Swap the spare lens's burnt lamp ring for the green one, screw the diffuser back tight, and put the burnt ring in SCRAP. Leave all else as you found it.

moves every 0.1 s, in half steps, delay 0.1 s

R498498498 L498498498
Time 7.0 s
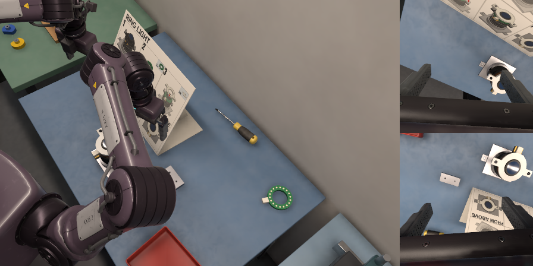C558 R467692371500600501414499552110e476626296 L419697431500600500585500447110e349629403

R498494498 L498494498
R498484500e499484506 L496484498e504486500
R496468500e501468506 L496470498e504470502
R496456498e499458506 L496456500e506460501
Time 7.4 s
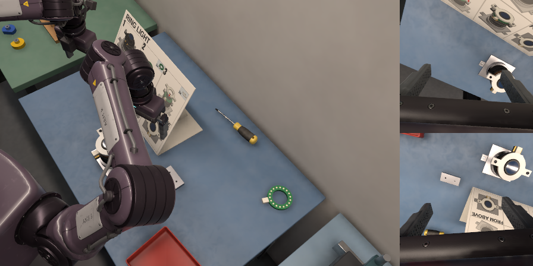C558 R467690371499600501414499552110e476625296 L419695431500600500585500447110e349628402

R496448498e493454505 L496448498e508458497
R498450498e495456506 L498450498e508458497
R498454498e499458506 L498456498e506460499
R498460500e501460506 L498460500e506462501
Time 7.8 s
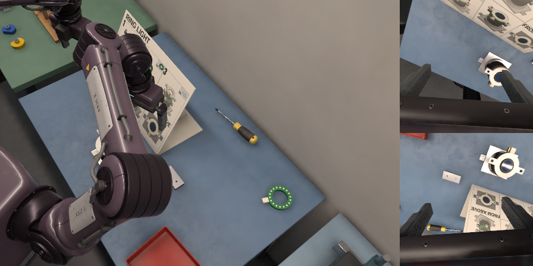C558 R467678371499600501414499552110e475613296 L419683431500600500585500447110e349616402

R496460500e499460506 L498460500e506462501
R496460498e499460506 L498460500e506462501
R496460498e500460504 L496460498e504462502
R498460498e501460506 L496460498e504462502
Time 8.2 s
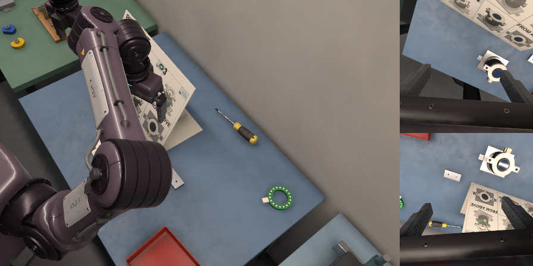C558 R467670371499600501414499552110e475606296 L419675431500600500585500447110e349610402

R498466498e505462507 L496468498e503464506
R498480500e507474507 L498482498e503476508
hold
hold
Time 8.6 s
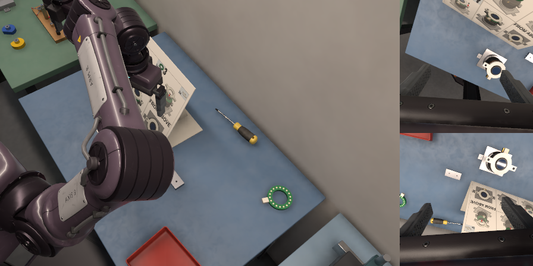C558 R467665371499600501414499552110e476599296 L419670431500600500585500447110e349602403

hold
L496496498
hold
R496498498 B502497495
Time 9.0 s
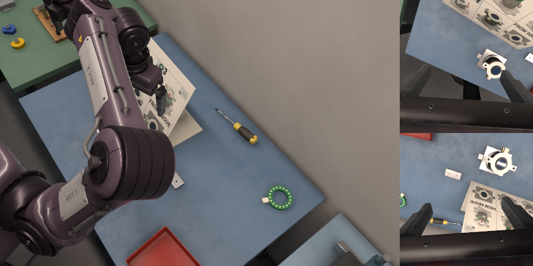C558 R467665371499600501414499552110e476599296 L419670431500600500585500447110e349602403

B508487481
B515475464
B519468453
B519467452
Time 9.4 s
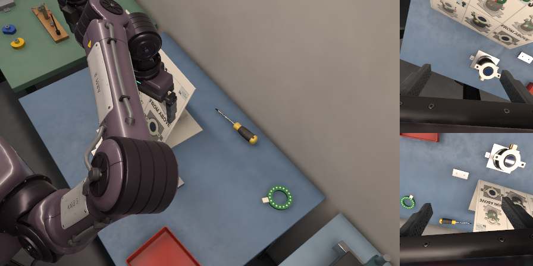C558 R477664365500600500418500558110e481599291 L434670428501600500581499441110e360602404

B516473461
B509486479
hold
hold
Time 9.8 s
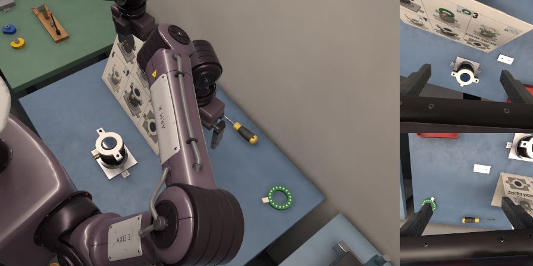C558 R498665352499600501425498566110e491598278 L460670420499600500575501434110e382602405

hold
hold
hold
hold
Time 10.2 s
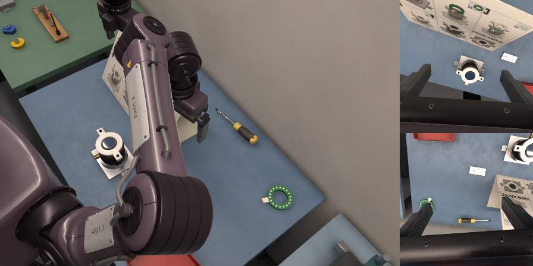C558 R493664355500600501424500565110e490599279 L455670422500600500575500434110e382602405

hold
hold
hold
R492498501
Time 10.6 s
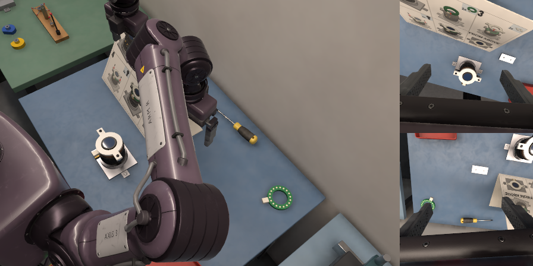C558 R495665354499600501424499565110e491599278 L457670421499600500575501434110e383602405

L500500500
R508498497
R513494491502502500500
R517492488504504498500
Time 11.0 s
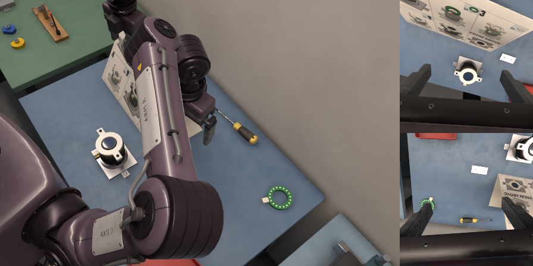C558 R496664354499600501425499566110e491599278 L457670421499600500575500434110e383602405

R520488484506504499500e498502480
R526484481508504499500e495500475 L494498497
R533484477508506497500e495502471
R541484474510508497500e495506467
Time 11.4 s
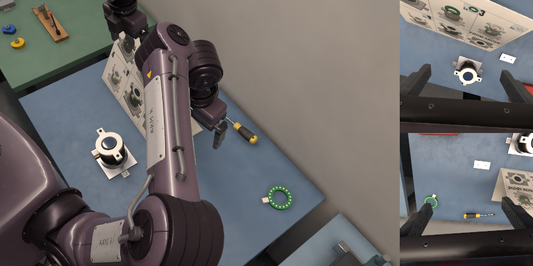C558 R502662350500600506427496568110e490599273 L457670421500600500575500434110e383602405

R545482469510506499500e496510463
R548482463512506499500e496512457
R549484459514508497500e495516451
R549486453514508497500e495520449
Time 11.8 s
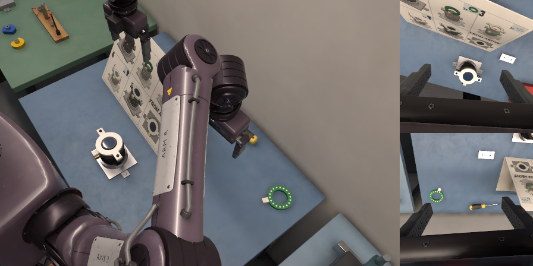C558 R512659343502599515430490571110e489602263 L457670421499600500575500434110e383602405

R550490449516506500500e495524449
R550494447516506500500e497530447
R548500447518504502500e499536450
R546508448518504502500e499542450
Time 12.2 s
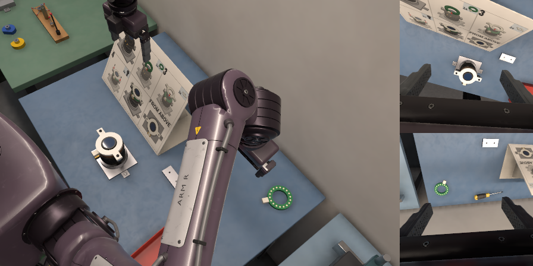C558 R524657332502596527434481572110e488608250 L457670421500600500575500434110e383602405

R543516450518502502500e501548450
R537524454520498504500e505552454
R532532461520496504500e508558459
R527540471520494504500e514564465
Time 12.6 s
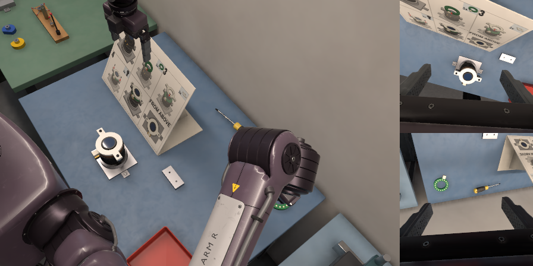C558 R534662322499591542434468568110e489619238 L457670421500600500575500434110e383602405

R522546482520490504500e517568472
R517552494520488504500e520568480
R509556507518484504500e525568491
R500558520518480502500e528568499
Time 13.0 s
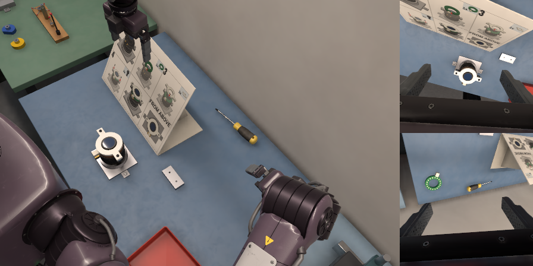C558 R539673319492583555431455556110e492634231 L457670421500600500575500434110e383602405

R495558534516478500500e533570507
R487554547514474499500e540564520
R480552558514472497500e541558530
R475548566513468495500e544552537
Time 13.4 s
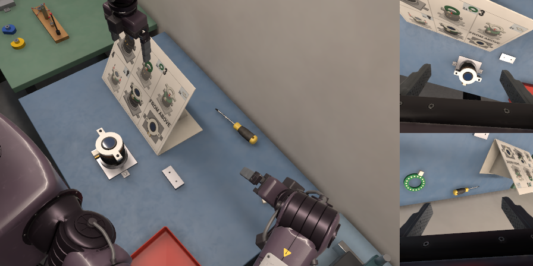C558 R538687329479575563421449534110e500652234 L457670421500600500575500434110e383602405

R470542571511466491500e544542545
R464538575509466489500e543536549
R462532574507464487500e542526557 Le506500501
R460528572506462484500e540512560
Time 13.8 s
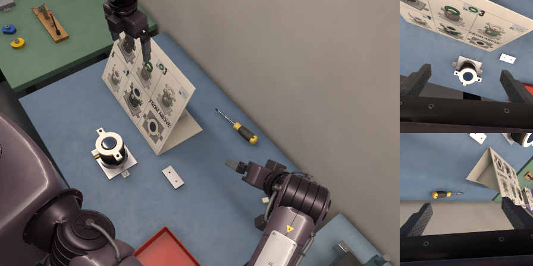C558 R532696345467572561412453509110e509659244 L457670421500600500575500434110e383602405

R458522574504458478500e541500569 Le508502499
R461520568500462478500e535490568
R466518557498464478500e532482564
R471514547497464474500e526472561
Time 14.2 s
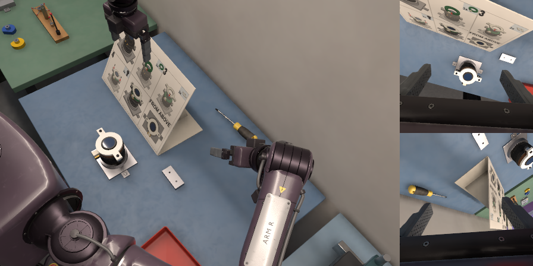C558 R525700358462576553407466484110e515658254 L457670421499600500575500434110e383602405

R476510540497466472500e518464558
R483508532495468471500e514460556
R491506525493472471500e509452553
R500504518493474469500e503450549
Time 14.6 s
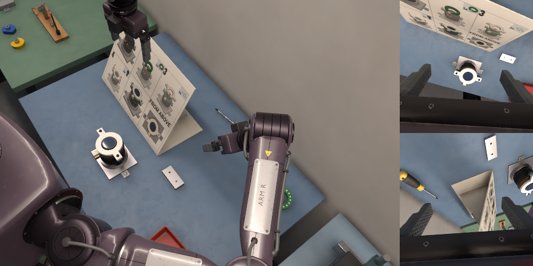C558 R521703367467585541410484460110e519651266 L457670421500600500575500434110e383602405

R509500513491474469500e500450542
R513496507491478471500e496450542
R520492502491480471500e492450535
R524490497491482471500e489450531
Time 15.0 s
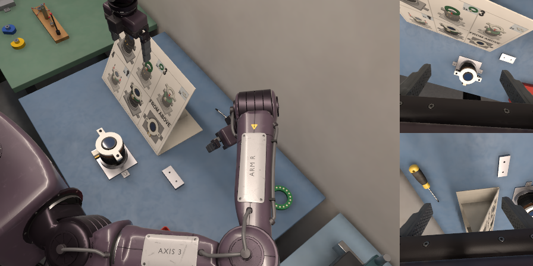C558 R525703369483594529418503443110e518637276 L457670421499600500575500434110e383602405

R527488495491486473500e487452529
R529484491491488475500e485456527
R529482489490488477500e486460523
R527482489490490479500e484462518
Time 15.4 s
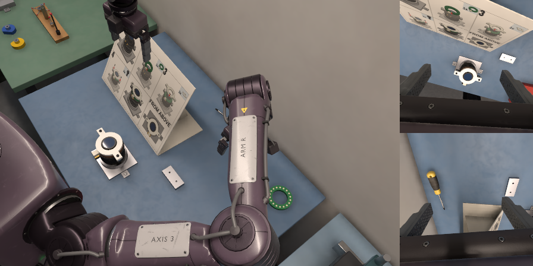C558 R532700368499598521426513434110e515628280 L457670421499600500575500434110e383602405

R525482489492494481500e484466516
R523482488494494483500e486474515
R519484490495496487500e489478513
R515486491495498489500e491482511
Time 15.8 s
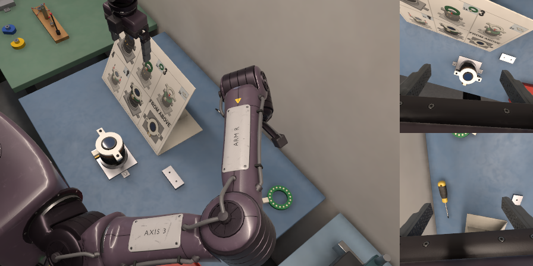C558 R537697366509598517431518430110e512623281 L457670421500600500575500434110e383602405

R509488493497498492500e493486511
R505492494498498496500
hold
hold
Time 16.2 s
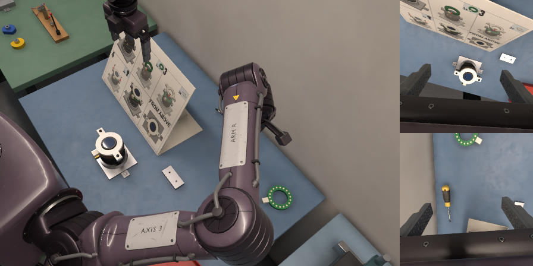C558 R540695364513598515433520429110e511620282 L457670421500600500575500434110e383602405

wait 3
R494496499
hold
hold
R496500500500500498460
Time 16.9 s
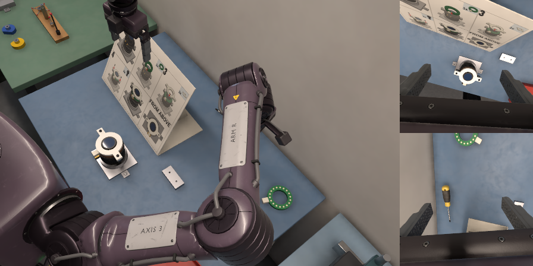C558 R540695364513598515433520429110e511620282 L457670421500600500575500434110e383602405

R497506510500500500460
R498514524502500502460
R498526536504502504500
R499536544503502506500
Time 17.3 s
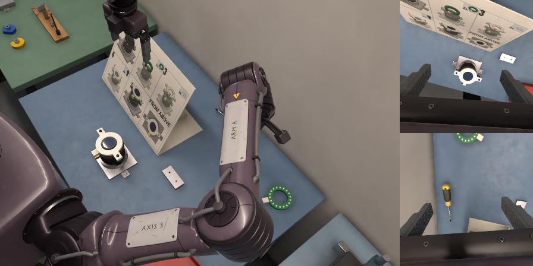C558 R540699369512598516432520430094e512621286 L457670421500600500575500434110e383602405

R501542548505500507460e515530548
R499544550505500507464e517538546
R499544552505502507500e511532551
R498546556505502507500e508536555
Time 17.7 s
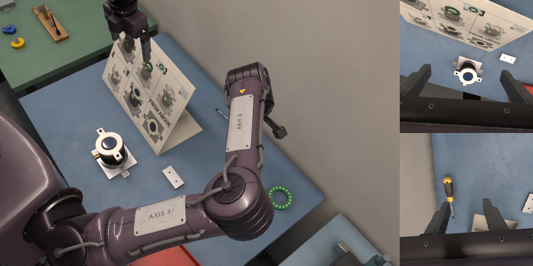C558 R540707379507598519430518430045e514626293 L457670421499600500575500434110e383602405

R498546558507500507500e511546553
R498544556507500507500
R498542554505502507500
R498542554505502507500
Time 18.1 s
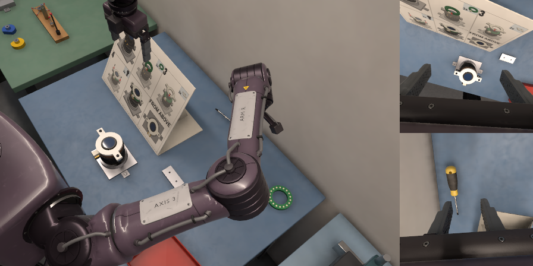C558 R541718391501597523429517432044e516634303 L457670421500600500575500434110e383602405

R498544556505502507500
R500544556505502507500
R501546550506500505500
R502552542506500503500
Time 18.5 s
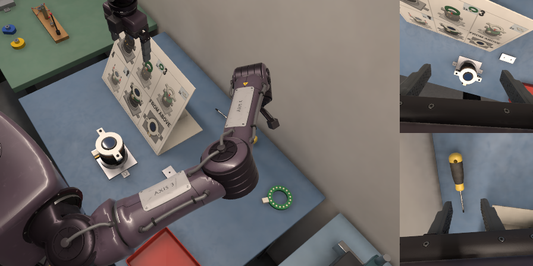C558 R541728404496597526427515433044e514641316 L457670421500600500575500434110e383602405

R503558532
R503560524502500500500
R500558520
R496552518
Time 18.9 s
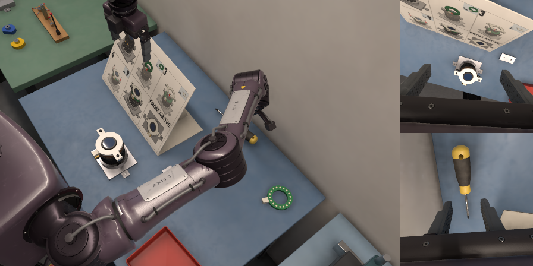C558 R542741411495596528427515433044e511651325 L457670421500600500575500434110e383602405

R497542514
R497532510
R498518504
hold
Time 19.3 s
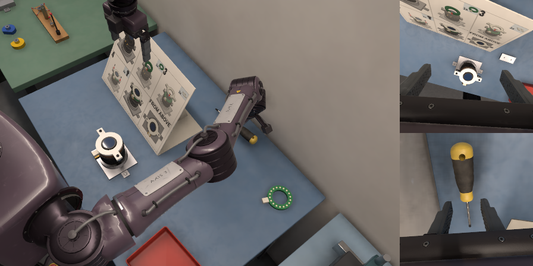C558 R542750414495596528427515433044e507658331 L457670421500600500575500434110e383602405

hold
hold
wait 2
R498498496
R499498494
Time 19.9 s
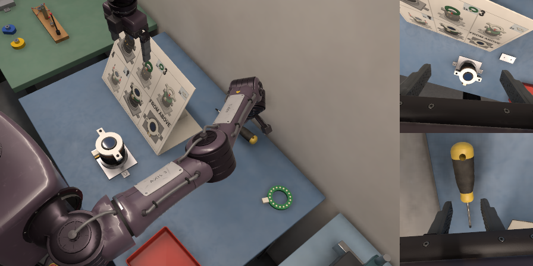C558 R542751415495596528427516433044e507659332 L457670421500600500575500434110e383602405

hold
hold
hold
R496504498500500500492
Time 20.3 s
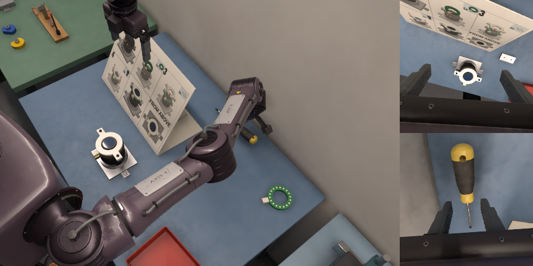C558 R543751414495596528427516433044e507659332 L457670421500600500575500434110e383602405

R494510499
R492516503
R491518505
R491522505
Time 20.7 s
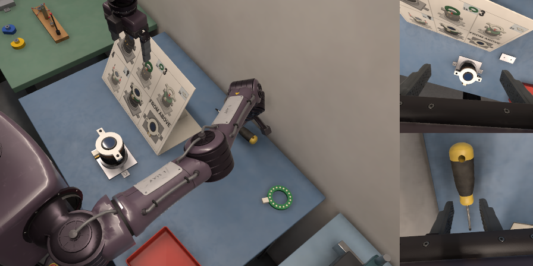C558 R542753415495596528427515433036e506661333 L457670421500600500575500434110e383602405

R494524503
R494522503
R494520501
R494516501
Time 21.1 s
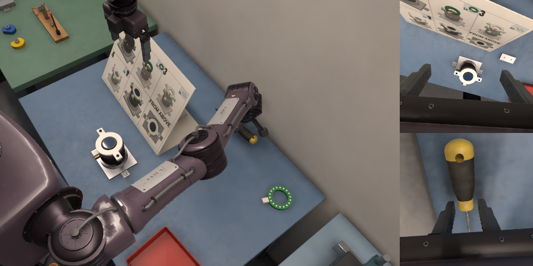C558 R541759417495596528427515433036e503665336 L457670421500600500575500434110e383602405

R496512500
R496506498
hold
hold
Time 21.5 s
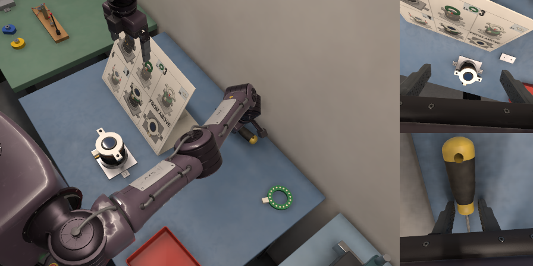C558 R541761418495596528427516433036e501668338 L457670421500600500575500434110e383602405

R496500496500500500464
hold
hold
hold
